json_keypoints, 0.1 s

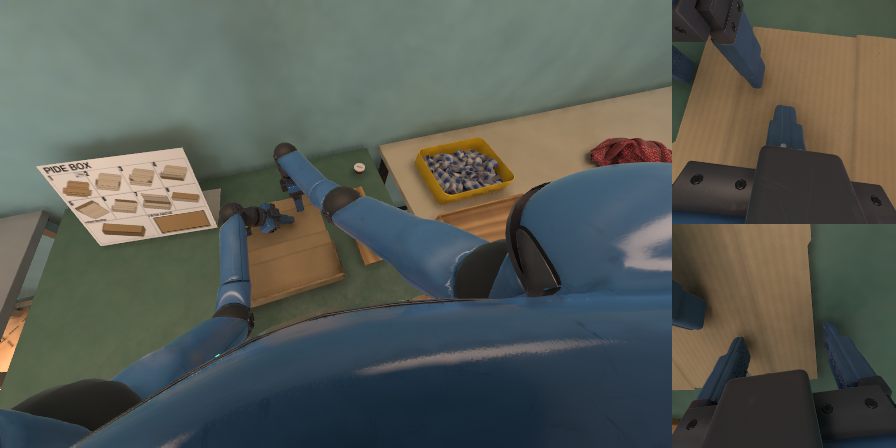R 628 -32 18, -13 0 -99, 99 0 -13, 80. L 547 18 21, 10 -70 -71, -99 0 -15, 0. Base. Camera 87 -20 770, 46 -15 -88, -31 -95 0
{"right": {"points": [643.7, -32.5, 137.4, 578.7, -32.2, 24.9, 677.5, -31.8, 12.0]}, "left": {"points": [534.8, 101.5, 106.0, 537.3, 18.0, 19.3, 557.1, 17.9, 22.3]}, "base": [0.0, 0.0, 0.000]}

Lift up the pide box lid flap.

{"right": {"points": [643.1, -32.1, 132.0, 576.9, -32.4, 20.2, 675.5, -32.1, 6.1]}, "left": {"points": [535.7, 99.7, 92.7, 537.5, 17.8, 4.3, 557.3, 17.8, 7.1]}, "base": [-0.2, 0.0, 0.000]}
